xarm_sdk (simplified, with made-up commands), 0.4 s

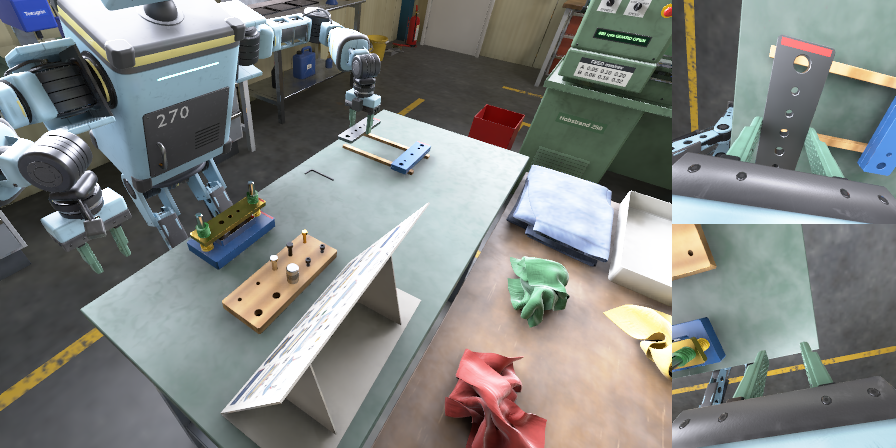R 383 -384 152, 0 0 -100, 5 -100 0, 43. L 342 492 77, 0 0 -100, 100 5 0, 56. Base. Camera 975 -494 660, -44 60 -67, 78 62 4
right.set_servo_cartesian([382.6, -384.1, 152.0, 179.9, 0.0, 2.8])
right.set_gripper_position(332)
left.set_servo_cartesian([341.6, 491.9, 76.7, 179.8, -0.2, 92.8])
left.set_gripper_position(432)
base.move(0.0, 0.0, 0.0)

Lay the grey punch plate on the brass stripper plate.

right.set_servo_cartesian([382.5, -384.7, 151.3, 179.9, 0.0, 2.8])
left.set_servo_cartesian([346.8, 391.5, 101.7, 179.9, -0.1, 92.7])
left.set_gripper_position(355)
